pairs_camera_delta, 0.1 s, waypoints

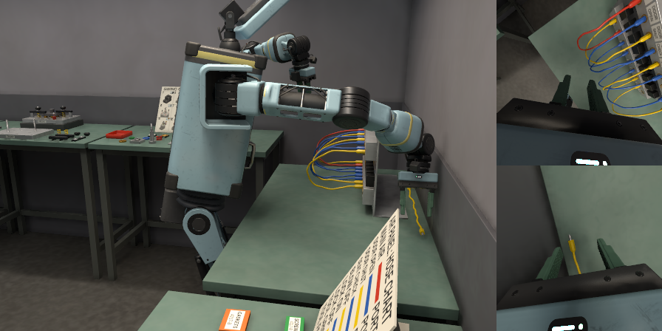R 514 143 1404, -8 99 -8, -97 -6 23, 66. L 234 -281 1878, 17 91 37, 54 22 -81, 32. Base. Camera 577, -1 -97 -26

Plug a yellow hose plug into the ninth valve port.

R: position x=-1 y=+8 z=+2 rotation rx=+0.0 ry=-0.1 rz=+0.0 grip=+10 | L: position x=-1 y=+0 z=+0 rotation rx=+0.5 ry=+0.6 rz=-0.1 | base forward=+0 left=+0 turn_left=+0.0
